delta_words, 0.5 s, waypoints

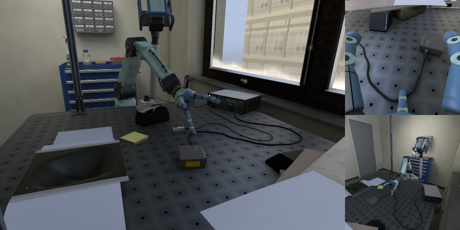R 98 239 772, 42 30 -86, -84 49 -24, 142, tips 0 -82 147, 71 41 147, -82 48 139. Camera 338, 0 30 95, 100 0 0

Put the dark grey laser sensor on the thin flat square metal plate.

R right 3 up 16 near 14 tipnear 1 tipleft 2 close 25t500516500i488493500m525486508
